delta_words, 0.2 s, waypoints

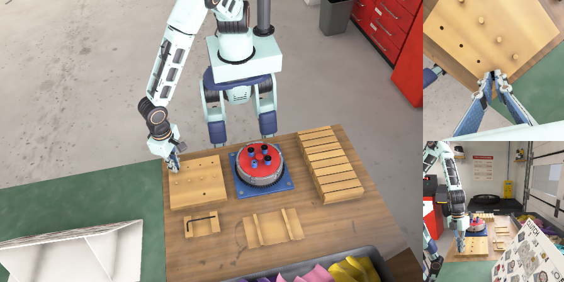R -244 859 593, 0 100 0, -38 0 -93, 8. Base. Camera 903, -10 77 62, 99 13 0

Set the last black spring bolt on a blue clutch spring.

R right 4 up 29 tipaway 0 close 1 B500500500
